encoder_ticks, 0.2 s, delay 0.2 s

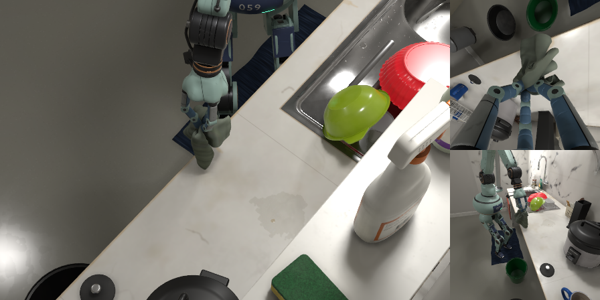R joints 17 17 113 0 22 -98, 485 -163 964, 31 -14 -94, 17 98 -8, 1, tips 0 -6 147, 6 7 146, -8 6 147. Torso joints 265. Camera 1277 -142 2401, -45 1 -89, 8 100 -2
2244,2244,3330,2053,2302,936,1,0,-6,147,6,7,146,-8,6,147,265

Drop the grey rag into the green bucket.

2244,2243,3330,2052,2302,937,46,0,27,122,-29,-17,110,29,-17,110,265
